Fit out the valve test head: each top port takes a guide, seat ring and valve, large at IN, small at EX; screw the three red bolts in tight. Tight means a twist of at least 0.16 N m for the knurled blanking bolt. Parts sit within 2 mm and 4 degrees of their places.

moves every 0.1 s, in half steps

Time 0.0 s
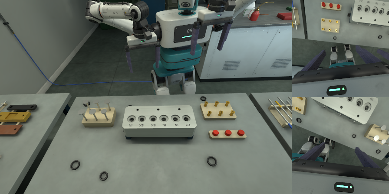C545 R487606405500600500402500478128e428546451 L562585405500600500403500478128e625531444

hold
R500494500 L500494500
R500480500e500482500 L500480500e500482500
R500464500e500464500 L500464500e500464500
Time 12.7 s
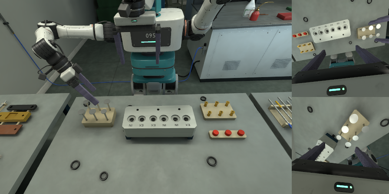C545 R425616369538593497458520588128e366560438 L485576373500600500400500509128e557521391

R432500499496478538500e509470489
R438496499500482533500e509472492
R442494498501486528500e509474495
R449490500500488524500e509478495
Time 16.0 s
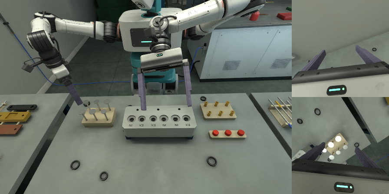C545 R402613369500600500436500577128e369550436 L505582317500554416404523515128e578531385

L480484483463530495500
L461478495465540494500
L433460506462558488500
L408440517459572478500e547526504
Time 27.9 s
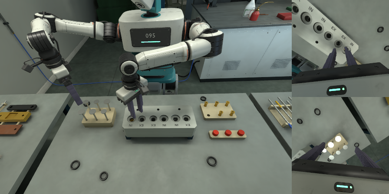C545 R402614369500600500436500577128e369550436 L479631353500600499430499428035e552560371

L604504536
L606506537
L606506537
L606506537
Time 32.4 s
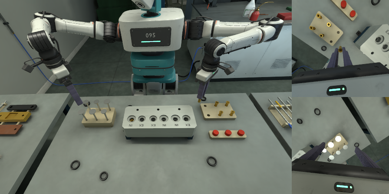C545 R402614369500600500436500577128e369550436 L557634379501600500430500428017e626566408

L414446467
L410456465e428458425
L407470462e422462430
L406484463
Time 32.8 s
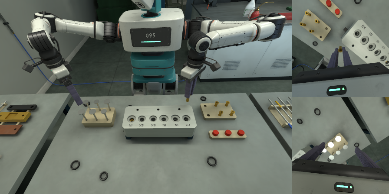C545 R402613369500600500436500577128e369550436 L538625371501600500430501428017e610557391

L403494463
L402500462
L400500460
L402500459e406492463
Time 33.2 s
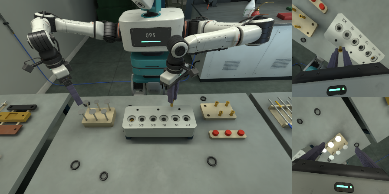C545 R402613369500600500436500577128e369550436 L516624363501600501430501428017e589555378

L403500460
L403500460
L402500459
L403500460
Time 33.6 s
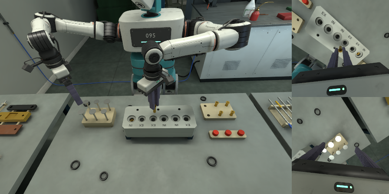C545 R402613369500600500436500577128e369550436 L495624354501600501430501428017e567555373

L420506467
L446518476
L473520484
hold
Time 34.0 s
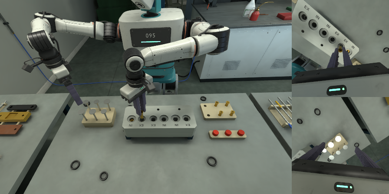C545 R402613369500600500436500577128e369550436 L482626349500600500430500428017e553557372

hold
hold
L501502499
L501510499
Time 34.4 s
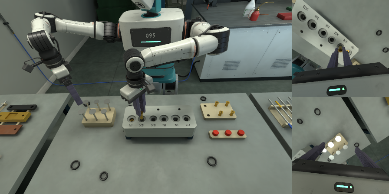C545 R402613369500600500436500577128e369550436 L482627349500600500430500428017e553558372

L501526499
L500534500
L500532500
L500528500
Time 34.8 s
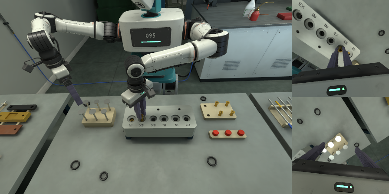C545 R402613369500600500436500577128e369550436 L482633349500600500430500428017e553561371

L500528500
L500522500
L500510500
hold
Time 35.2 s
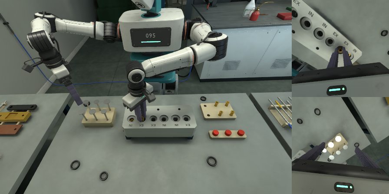C545 R402613369500600500436500577128e369550436 L482637349500600500430500428017e553563371

hold
L500500500500500500518
hold
hold
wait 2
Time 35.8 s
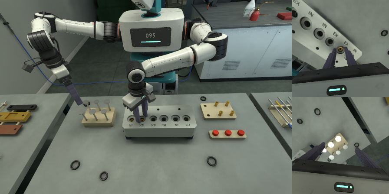C545 R402613369500600500436500577128e369550436 L482637349500600500430500428035e553563371

hold
L503490500
L508472500
L534468505
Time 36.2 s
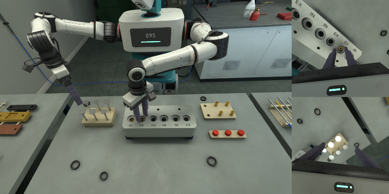C545 R402614369500600500436500577128e369550436 L483634349500600500430500428035e554562371

L570482513e572480503
L595496517e597486507
L604502517e603494513
L607504517e601498520
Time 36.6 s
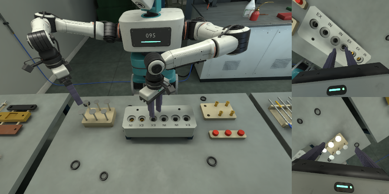C545 R403613369500600500436500577128e369550436 L498632352499600499430499428035e574558373

L607504517
L604504517
L604504517
L607504517
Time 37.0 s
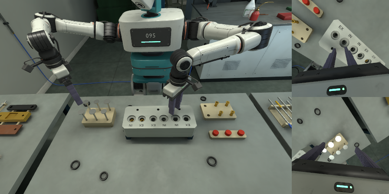C545 R402613369500600500436500577128e369550436 L524633356499600499430499428035e596560380

L607504517
L605504519e584508561
L605504519e574508565
L604510517e571516571
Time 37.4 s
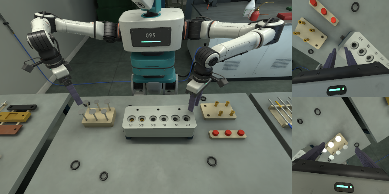C545 R402613369500600500436500577128e369550436 L547634360499600500430499428035e615562394

L604518517e567526575
L601526517e555524574
L598532517
L595536517
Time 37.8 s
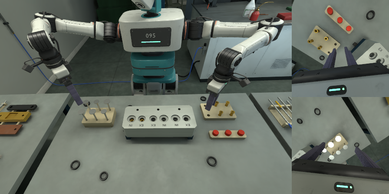C545 R402614369500600500436500577128e369551436 L569639364499600500430499428035e628568411

L595540517
L580540514
L551538509
L527528503
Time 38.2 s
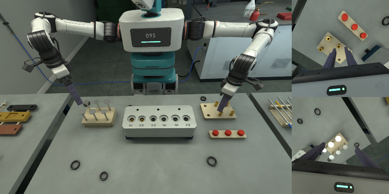C545 R403613369500600500436500577128e369550436 L586648367499600500430499428035e634573425

L511514501
hold
hold
hold
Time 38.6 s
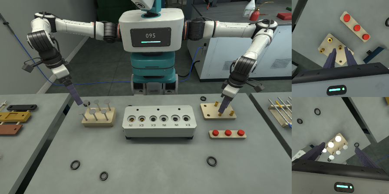C545 R402613369500600500436500577128e369550436 L587650367500600500430500428035e634573425

hold
L500512500
L501524499
L501528499
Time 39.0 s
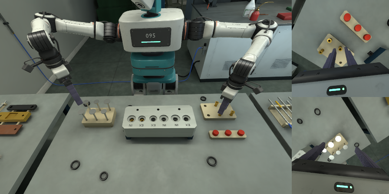C545 R402613369500600500436500577128e369550436 L588653367500600500430500428035e634574425

L500524500
L501516501
L500506500
L500500500
hold
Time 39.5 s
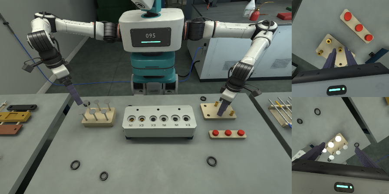C545 R402613369500600500436500577128e369550436 L588656367500600500430500428035e634574425

L500500500500500500465
hold
L500500500
hold
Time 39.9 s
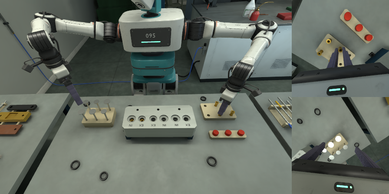C545 R402613369500600500436500577128e369550436 L588656367500600500430500428017e634574425

hold
hold
L500496500
L500476500
L493454498
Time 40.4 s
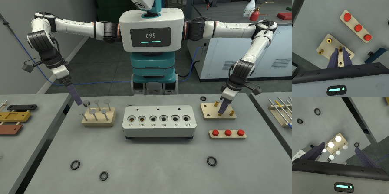C545 R402613369500600500436500577128e369550436 L587652367500600500430500428017e634574425

L465440494
L434434486
L415434482e469462429
L409438482e463462426
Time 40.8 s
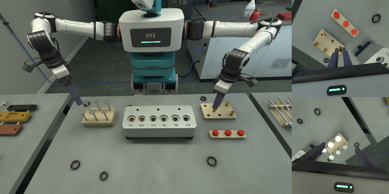C545 R402614369500600500436500577128e369551436 L573638364501600500430500428017e630569415

L409440482e456462427
L409444482
L403450479
L399460480
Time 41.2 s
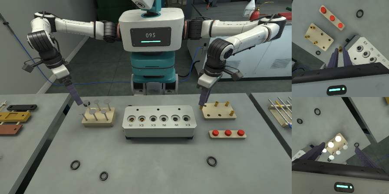C545 R402614369500600500436500577128e369550436 L552626360501600500430501428017e619561399

L395474478
L392488478e419474436
L391498480e413478441
L392500478e407486446
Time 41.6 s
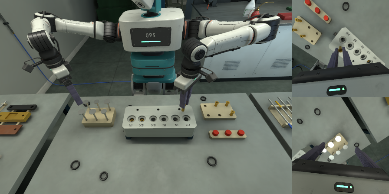C545 R402613369500600500436500577128e369550436 L528624355501600501430501428017e600555384

L392500478e405492453
L392498478
L392498478
L398502479
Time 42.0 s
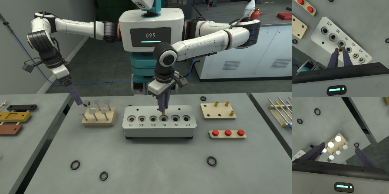C545 R402613369500600500436500577128e369550436 L505624350501600501430501428017e578554375

L423512483
L452520489
L481516493
L495506497
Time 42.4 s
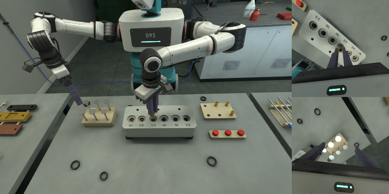C545 R402613369500600500436500577128e369550436 L495627348500600500430500428017e567556372

hold
hold
L501516499
L501532499
L500534500
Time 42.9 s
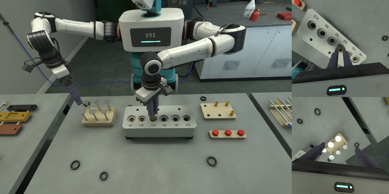C545 R402613369500600500436500577128e369550436 L495630348500600500430500428017e567558372

L499528499
L500528500
L500526500
L500516500
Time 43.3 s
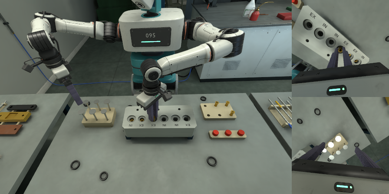C545 R402613369500600500436500577128e369550436 L495637348500600500430500428017e566561371

L500506500
hold
hold
L500500500500500500518
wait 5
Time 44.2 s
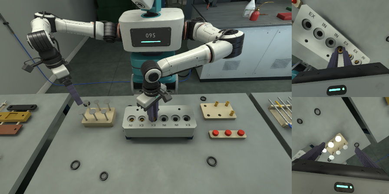C545 R402613369500600500436500577128e369550436 L495637348500600500430500428017e567561371

hold
hold
L501496499
L504478502
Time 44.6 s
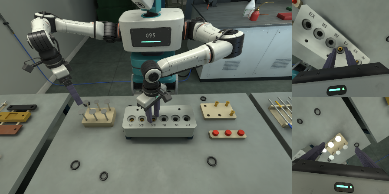C545 R402613369500600500436500577128e369550436 L495637348500600500430500428035e567561371

L515462505
L549470518e550476511
L585488532e584484519
L601500538e602494527
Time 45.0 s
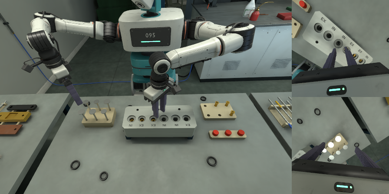C545 R402614369500600500436500577128e369550436 L506631352500600500430500428035e578557374

L603504540e600500534
L603506540e598506541
L604508541e598508550
L605508540e594510558
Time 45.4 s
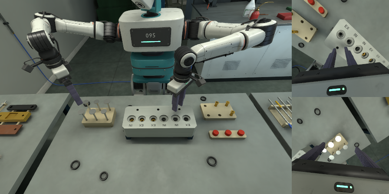C545 R402613369501600500436500577128e369550436 L528632361499600499430499428035e600558383

L605508540e591516566
L604510541e589520576
L604512541e583524584
L603518540e574528589
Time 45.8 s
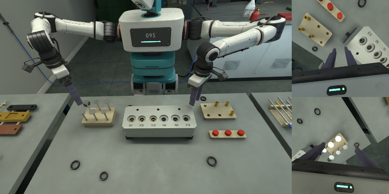C545 R402614369501600500436500577128e369550436 L551634370499600499430499428035e620562400

L601526538
L600532537
L598534538
L598536538
